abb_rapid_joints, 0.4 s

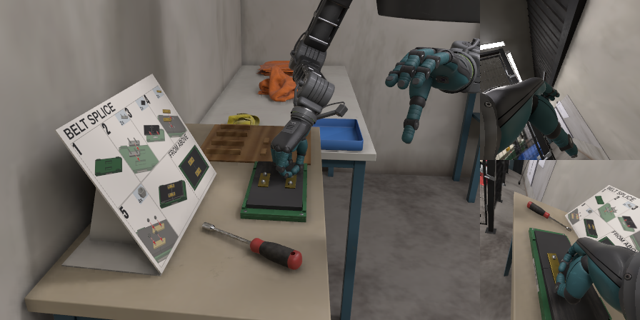R joints 9 26 -52 108 -5 -62 52, 434 -44 23, 6 7 -100, 98 17 7, 0, tips 16 35 107, 19 56 109, 7 45 63, -10 43 56. L joints -10 45 -14 130 -44 -52 78, 539 325 300, 79 22 -57, -55 -15 -82, 96, tips 15 12 123, 21 -106 124, 4 -106 125, -13 -107 122. Torso joints 551. Base. Camera 1045 698 479, -49 -78 -39, -84 54 -2
T_ROB_R: MoveAbsJ [9.3,26.3,-52.4,108.0,-5.4,-61.9,52.1], vmax, fine, tool0;
T_ROB_R: g_MoveTo 0.0;
T_ROB_R: Set_thumb [15.9,35.3,106.8];
T_ROB_R: Set_index [18.9,55.5,108.6];
T_ROB_R: Set_middle [6.6,45.1,63.1];
T_ROB_R: Set_ring [-10.4,43.5,55.7];
T_ROB_L: MoveAbsJ [-9.5,45.2,-14.3,129.6,-43.9,-52.3,77.8], vmax, fine, tool0;
T_ROB_L: g_MoveTo 96.0;
T_ROB_L: Set_thumb [15.0,12.0,123.1];
T_ROB_L: Set_index [21.1,-105.7,124.2];
T_ROB_L: Set_middle [4.0,-106.2,125.3];
T_ROB_L: Set_ring [-12.5,-106.9,121.6];
Set_torso [551.2];
Set_base [0.0,0.0,0.0];

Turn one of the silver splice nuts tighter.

T_ROB_R: MoveAbsJ [9.3,26.4,-52.4,107.9,-5.3,-61.7,52.1], vmax, fine, tool0;
T_ROB_R: g_MoveTo 7.2;
T_ROB_R: Set_thumb [15.9,31.3,106.7];
T_ROB_R: Set_index [18.4,61.5,108.5];
T_ROB_R: Set_middle [6.6,44.6,66.1];
T_ROB_R: Set_ring [-10.4,42.0,58.7];
T_ROB_L: Set_thumb [15.0,11.9,123.1];
T_ROB_L: Set_index [21.1,-105.6,124.2];
Set_base [-0.1,-0.1,0.0];
